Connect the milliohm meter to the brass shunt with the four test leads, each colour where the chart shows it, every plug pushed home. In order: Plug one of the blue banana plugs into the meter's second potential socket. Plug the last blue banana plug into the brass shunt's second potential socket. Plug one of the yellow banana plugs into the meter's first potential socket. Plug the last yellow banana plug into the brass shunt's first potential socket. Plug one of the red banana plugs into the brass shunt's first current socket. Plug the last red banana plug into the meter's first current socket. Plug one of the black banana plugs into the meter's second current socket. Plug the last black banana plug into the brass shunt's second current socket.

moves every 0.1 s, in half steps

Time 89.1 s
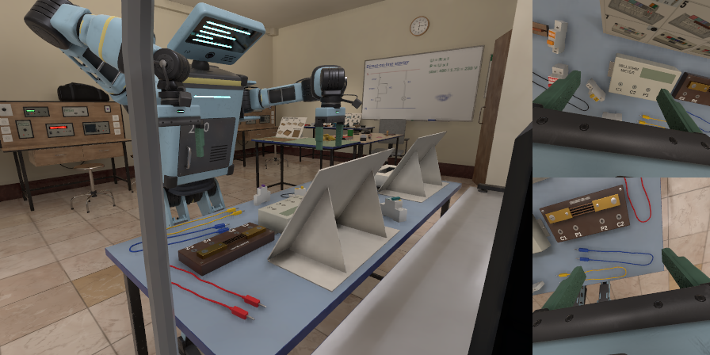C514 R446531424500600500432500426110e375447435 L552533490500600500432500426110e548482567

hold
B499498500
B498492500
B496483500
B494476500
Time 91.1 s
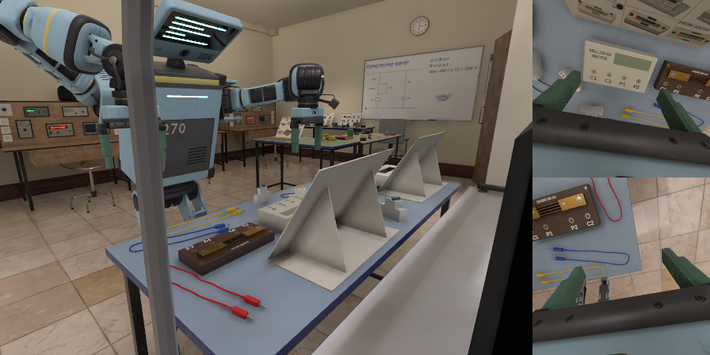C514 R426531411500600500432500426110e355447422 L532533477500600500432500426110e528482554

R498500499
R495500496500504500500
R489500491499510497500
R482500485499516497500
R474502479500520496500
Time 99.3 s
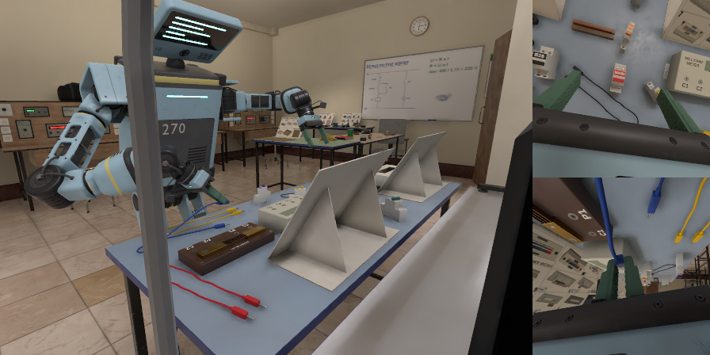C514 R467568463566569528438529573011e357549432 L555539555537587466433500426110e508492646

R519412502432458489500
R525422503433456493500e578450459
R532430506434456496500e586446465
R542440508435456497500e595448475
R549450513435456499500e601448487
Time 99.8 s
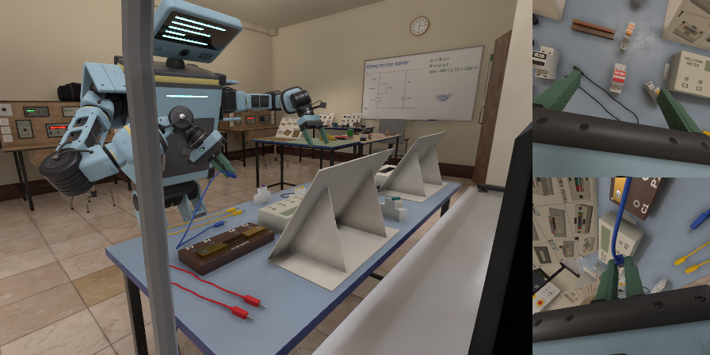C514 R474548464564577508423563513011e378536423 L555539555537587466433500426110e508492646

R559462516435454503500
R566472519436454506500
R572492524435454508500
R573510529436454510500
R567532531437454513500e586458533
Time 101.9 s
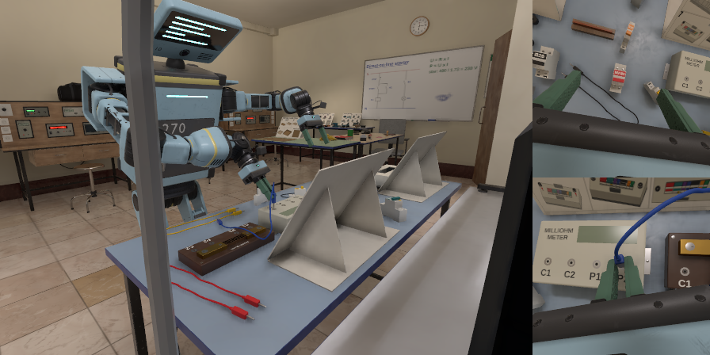C514 R505573475557577470453500412011e420524437 L555539555537587466433500426110e508492646

R500512500
R500512500
R499512502
R499512502
R499514502
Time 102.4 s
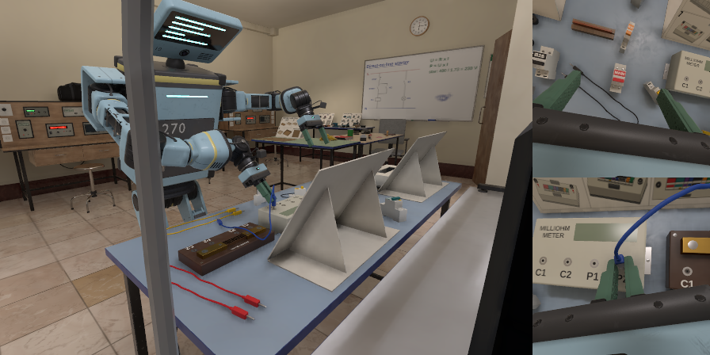C514 R505576475557576469453500412011e419525438 L555539555537587466433500426110e508492646

R498516499
R497514501
R497514501
R499518502
R500522500
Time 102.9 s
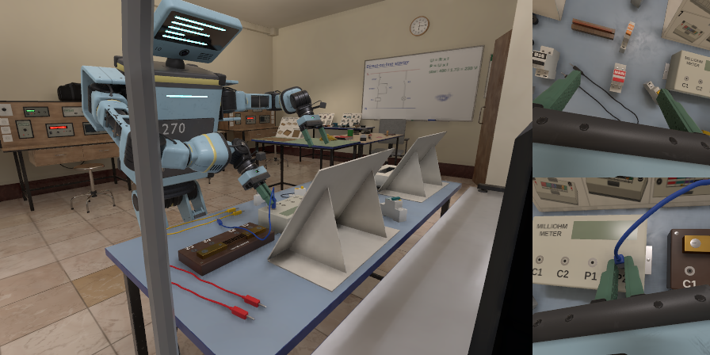C514 R505578475557576469453500412011e419527438 L555539555537587466433500426110e508492646

R500520500
hold
hold
R497508501501500503515
R497502501
R503492499
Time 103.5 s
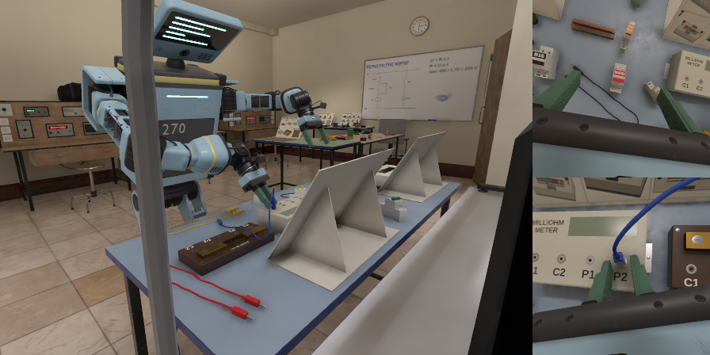C514 R504579476557577469453499412026e419528438 L555539555537587466433500426110e508492646

hold
hold
hold
R488490508
R474476514502500501500e495488487
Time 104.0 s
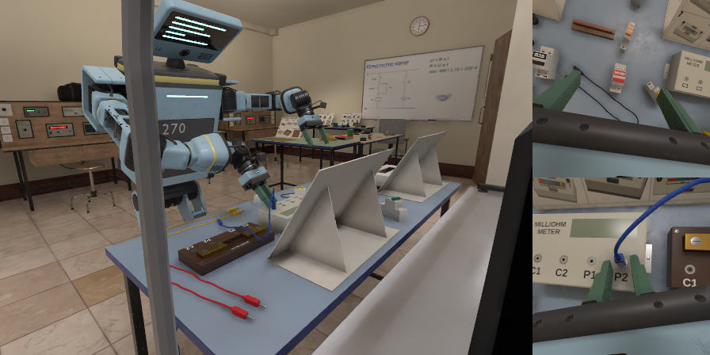C514 R504578476557577470453500412026e419527438 L555539555537587466433500426110e508492646

R459454517511502505500e492478479
R449436516522506514500
R440432512539510526500
R431442506551516537500 L500500500
R425460501557518544500
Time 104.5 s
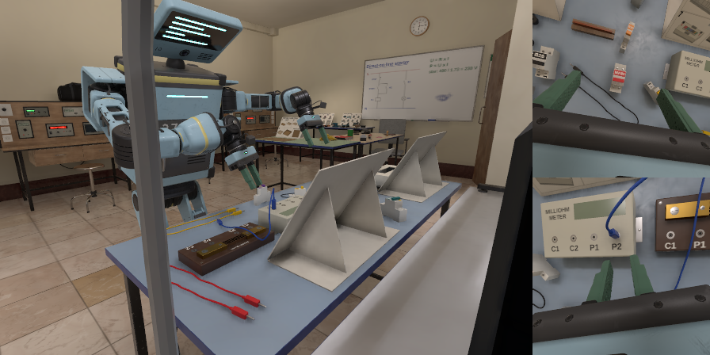C514 R489563480541591488446514417026e414522431 L555539555537587466433500426110e508492646

R419476500557520548500e460504473
R418496498556520552500e458512476
R418510498555520554500
R423526500552520555500
R432538500549520557500
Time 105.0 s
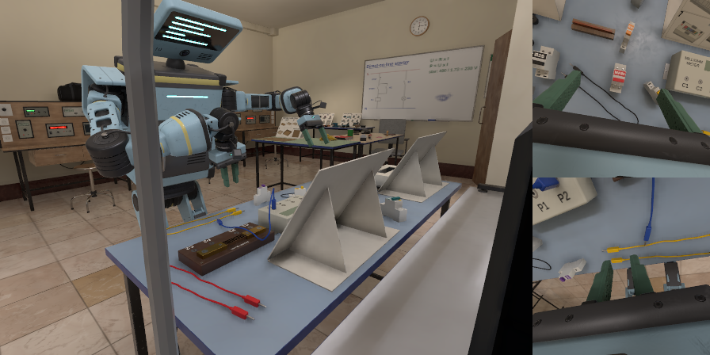C514 R468562479498595533424520439026e403527426 L555539555537587466433500426110e508492646

R445556501544518558500
R456570504539516555500
R472570505529512542500
R485562504518506528500
R493550501509502513500
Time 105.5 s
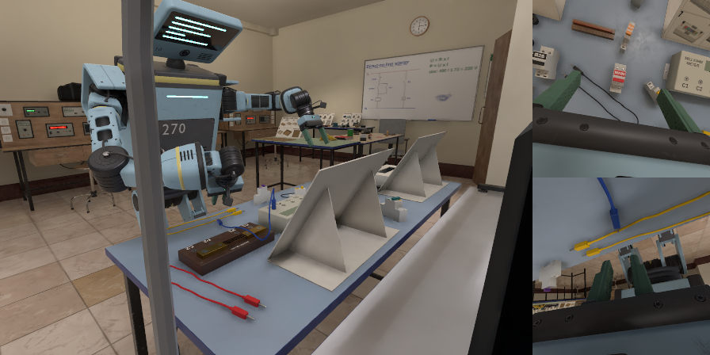C514 R458579480468572561412501453026e400538431 L555539555537587466433500426110e508492646

R497538501
R498520499
hold
hold
hold
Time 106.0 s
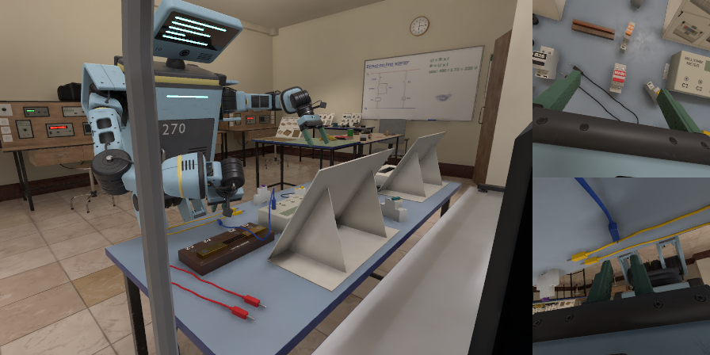C514 R457584480467571563412500453026e400540433 L555539555537587466433500426110e508492646

R503518499475504488500
R503532497454506477500
R501534498455506477500
R501530498468506483500
R503524499484502493500
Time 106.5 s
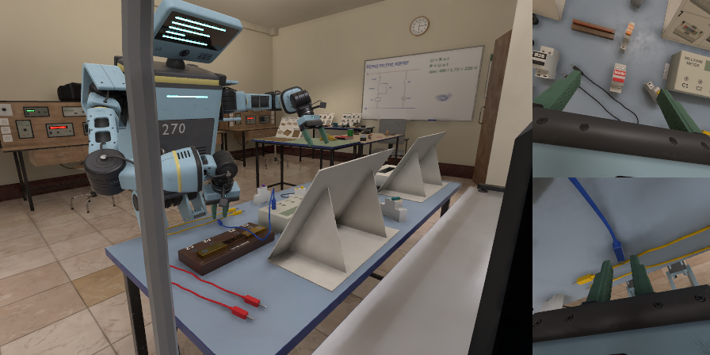C514 R458591480482591538410500457026e396539430 L555539555537587466433500426110e508492646

R501518498
R500512500500500500500
R500506500500500500474
R500502500
hold
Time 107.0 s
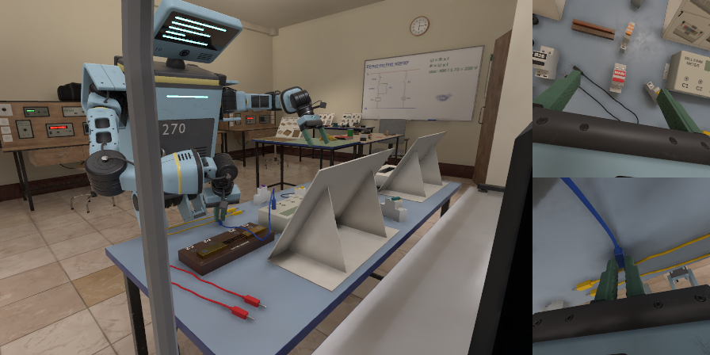C514 R458593479482591537410500457011e396540431 L555539555537587466433500426110e508492646

hold
hold
hold
R500478500e502486490
R500452500501500498500
R505428498498494490500
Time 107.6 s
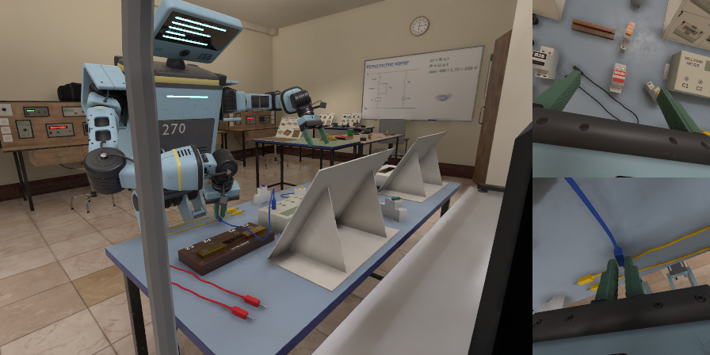C514 R458588479482591538410500457011e396538429 L555539555537587466433500426110e508492646

R508412497493486481500
R516394494486478467500
R521384492481474456500
R531378485475474449500
R537378477472476445500
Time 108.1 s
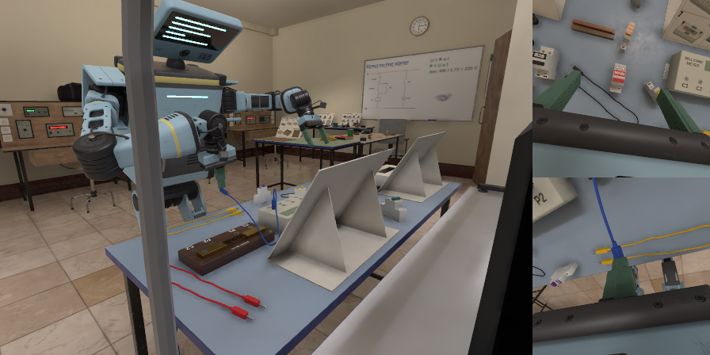C514 R463560477508597522424520439000e397526422 L555539555537587466433500426110e508492646

R543380464468482446500e497434472
R499506502501500503500e500502500
R481554518
hold
hold
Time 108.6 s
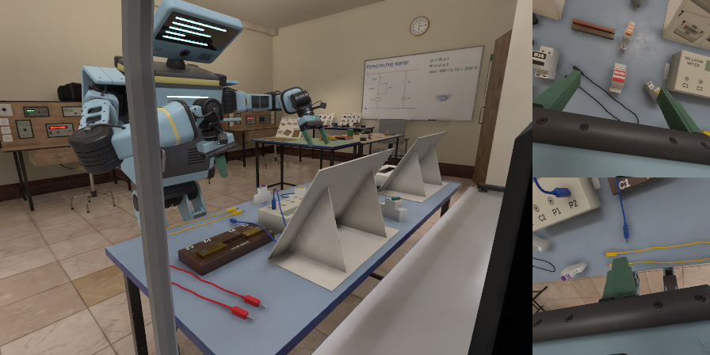C514 R465553476517597518429524434000e397522421 L555539555537587466433500426110e508492646

hold
R504526506504502511526
R513552510509502524500
R515574516518504543500
R512582517525506555500
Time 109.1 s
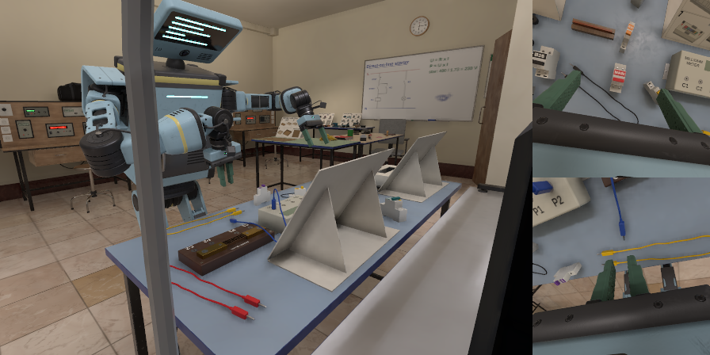C514 R467563478499597524424515437026e403526425 L555539555537587466433500426110e508492646

R510584518530508555500
R509578515528510546500
R505566509518510528500
R503550503
R501530498
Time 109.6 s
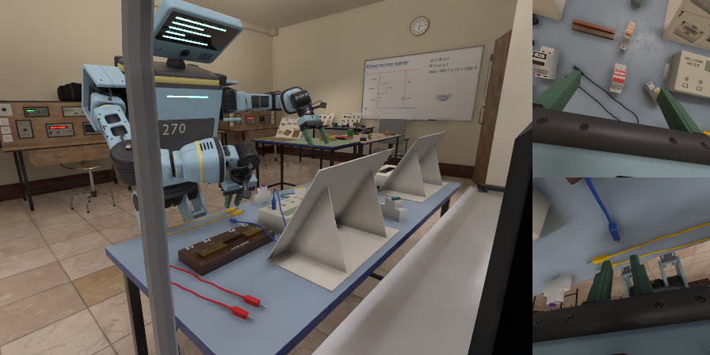C514 R469582481470585544417500444026e411534436 L555539555537587466433500426110e508492646

R500512500498500499500
hold
hold
R503520499
R505542498
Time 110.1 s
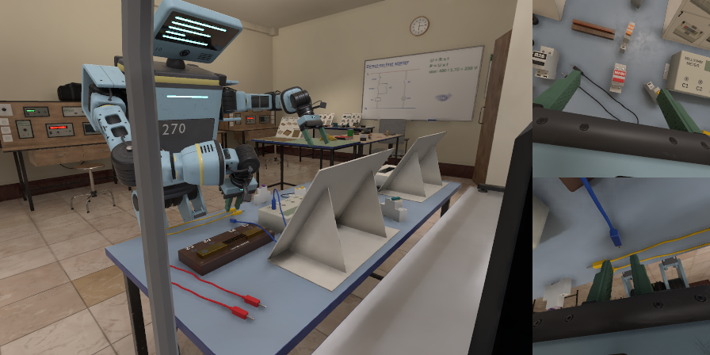C514 R469585481471585543417500444026e411535437 L555539555537587466433500426110e508492646

R504548500500498500500
R503538499
R500526500
R498514499
R500506500
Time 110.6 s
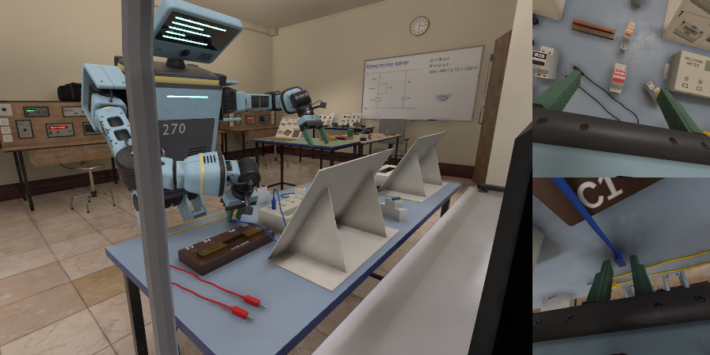C514 R469594481470585543418500443026e411538439 L555539555537587466433500426110e508492646

hold
hold
R500500500500500500474
hold
hold
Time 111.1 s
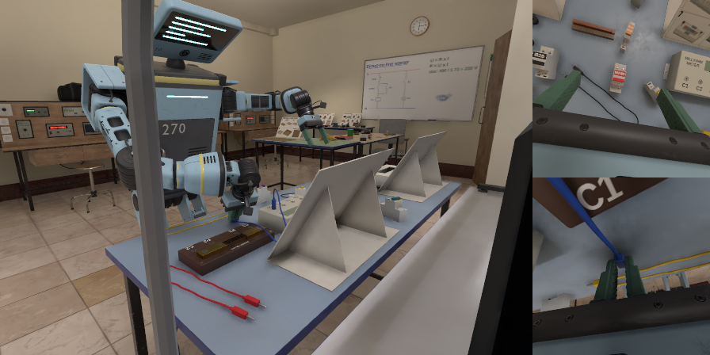C514 R469594481470585543418500443011e411538439 L555539555537587466433500426110e508492646

hold
hold
hold
R500476500
R500450500499500497500
R503428497497494492500e500468476
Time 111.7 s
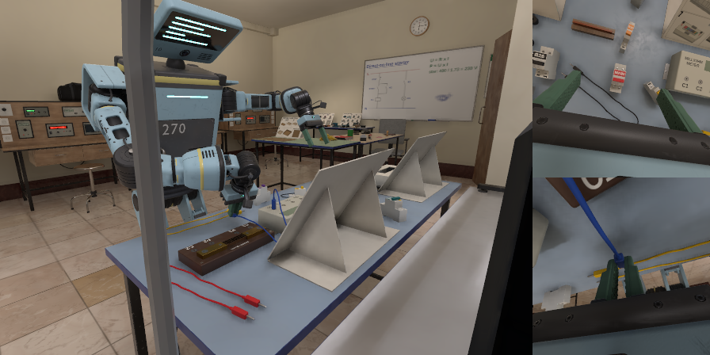C514 R469587481472586542418501443011e411537438 L555539555537587466433500426110e508492646

R505414498493486481500e501460470
R511396494485476469500e501450465
R516384490480472458500e499442464
R521378483474472451500
R527378475471476447500
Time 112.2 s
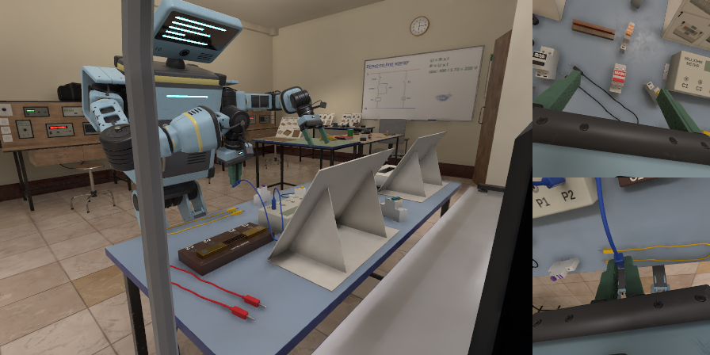C514 R474558478498598522436515425011e410523429 L555539555537587466433500426110e508492646

R532380464468482444500
R537380449467490443500
R539390434468500446500
R540398417467508447500
R539412399467516452500
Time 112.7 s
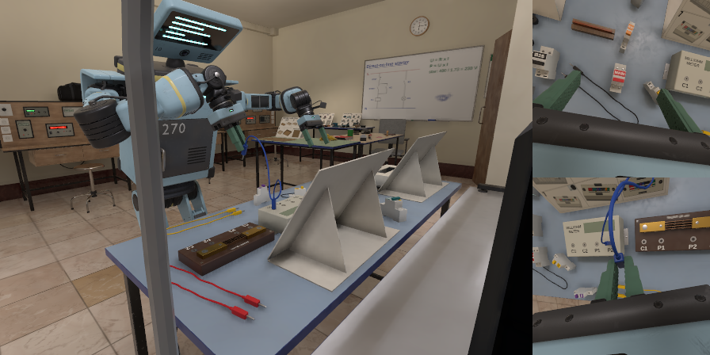C514 R484528460545589491447519418011e404507420 L555539555537587466433500426110e508492646

R534430386469522457500e453468472
R525454373472526465500
R513476370473528472500
R485516383476526480500
R459550407479520488500
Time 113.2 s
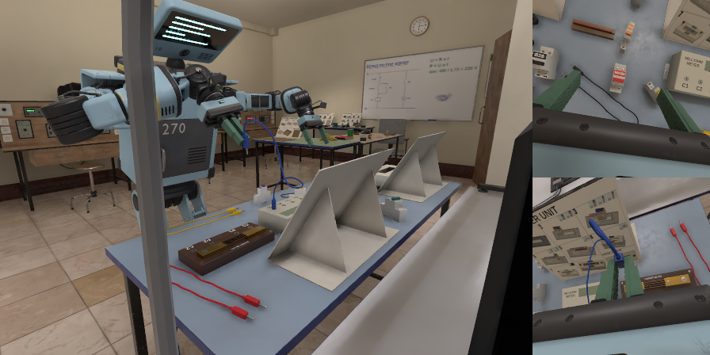C514 R486522429561568459433516427011e391505413 L555539555537587466433500426110e508492646

R437580445482508496500e416538486
R428596485487500500500e420538492
R428608509491498505500e428544500
R435612517495498506500e440544506
R446614517498498510500
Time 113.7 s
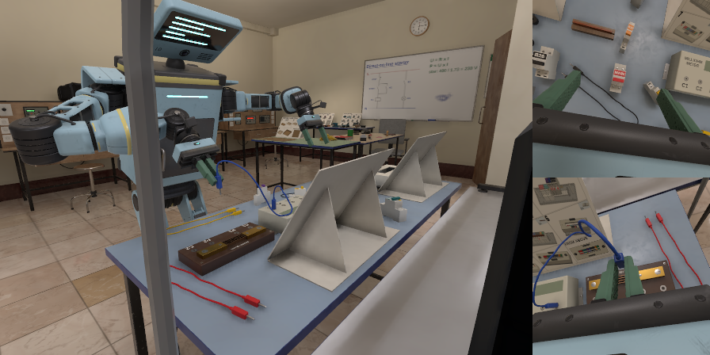C514 R468549426559565453433507426011e371516412 L555539555537587466433500426110e508492646

R455616517500500513500
R468606512500502513500
R479594508500502513500e497532512
R487576505e500522509
R493556501
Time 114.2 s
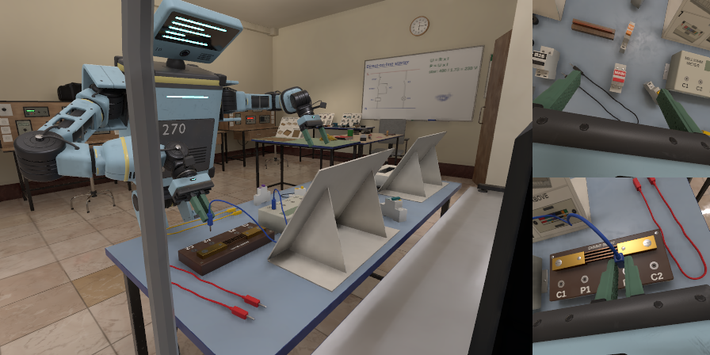C514 R461574429552571452432500427011e367526416 L555539555537587466433500426110e508492646

R498540499
R501530498
R503516499
hold
R500500500
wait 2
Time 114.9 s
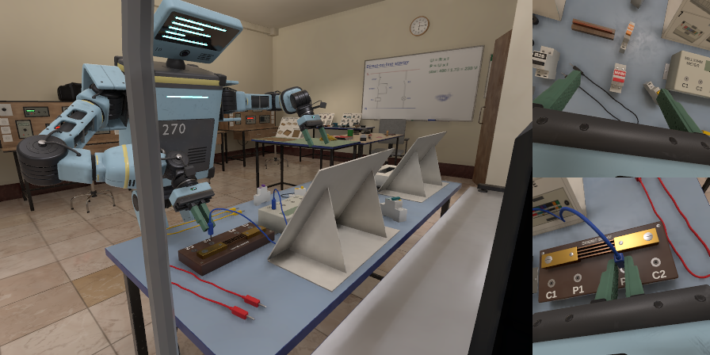C514 R462579428552571453432501427011e366529417 L555539555537587466433500426110e508492646

R500504500
R500508500
R500512500
R501510498
R501510498
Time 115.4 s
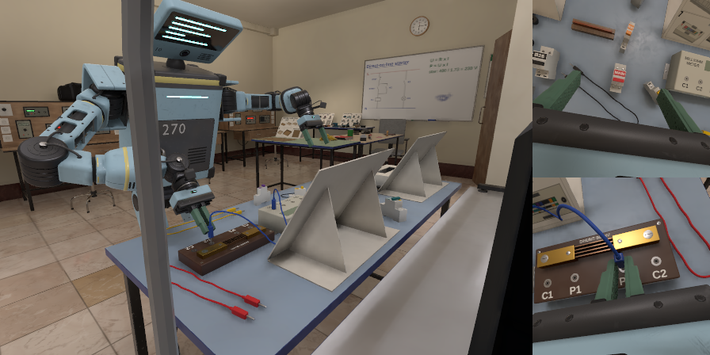C514 R462581428552571452432501427011e366530417 L555539555537587466433500426110e508492646

R500512500
R499514502
R498518499
R499514497
R499514497
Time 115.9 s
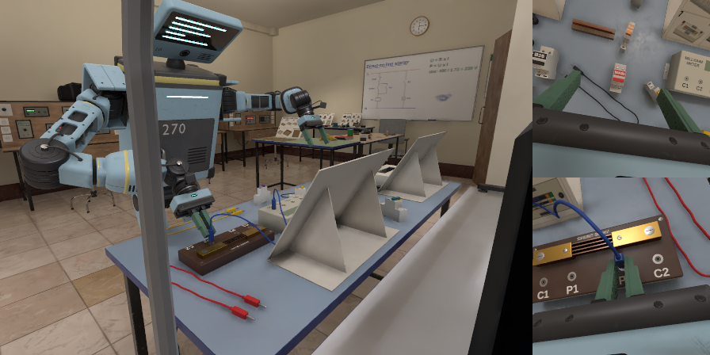C514 R462584428552571453432501426011e366531418 L555539555537587466433500426110e508492646

R499514497
R499516497
R499520497
R499524497
hold
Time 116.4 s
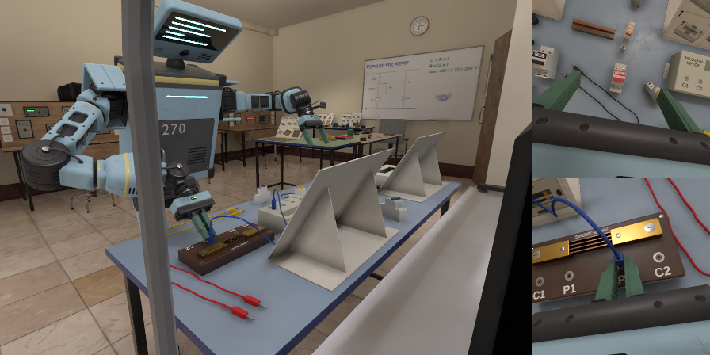C514 R462586429553570452432501426011e366532419 L555539556537587466433500426110e508492646

R499516497
hold
hold
R499510497503500503515
R499504497
R499502497
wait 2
